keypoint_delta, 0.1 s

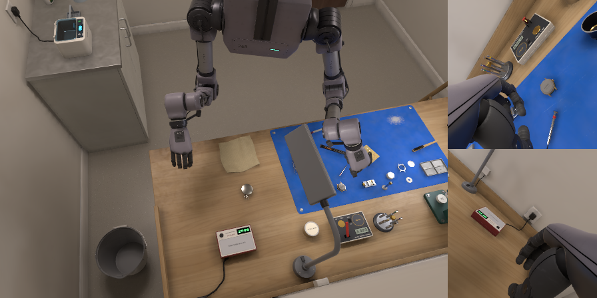R -119 1006 499, -3 97 -26, 23 -24 -94, 30, tips 15 24 124, 22 69 125, 5 69 125, -13 70 122, -33 71 109. L 560 1104 530, 26 93 25, -35 -15 93, 5, tips 16 -32 108, 22 -62 110, 5 -43 74, -11 -40 66, -27 -38 60. Base. Camera 1178, 2 88 48, 100 -2 0

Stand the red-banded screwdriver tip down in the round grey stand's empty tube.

R500500500499501505501499496t500500500i500499500m500500500r500500500l500500500 L508505508485508483493502497t500500500i500500500m500500500r500500500l500500499 B500500500
